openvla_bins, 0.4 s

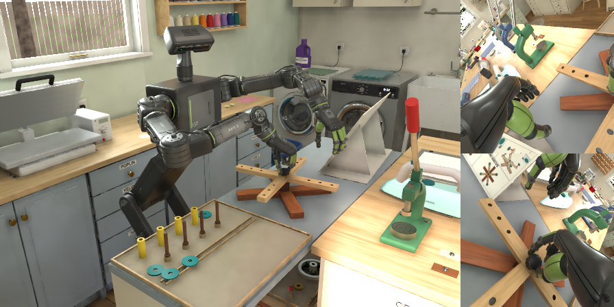R 190 57 1398, 2 93 36, 100 2 -9, 5, tips 0 33 124, 31 63 126, 6 43 70, -9 40 63, -21 39 57. L 349 -22 1437, 2 93 36, -57 -29 77, 65, tips 15 -7 125, 21 -86 125, 4 -86 126, -12 -87 122, -27 -89 109. Base. Camera 663, -2 -93 -36

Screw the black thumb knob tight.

128 128 128 128 128 128 0 135 126 127 122 131 128 128 128 128 128 128 128 128 128 128 128 128 128 128 128 128 173 128 128 128 128 128 128 128 128 128 128 128 128 128 128 128 128 128 128
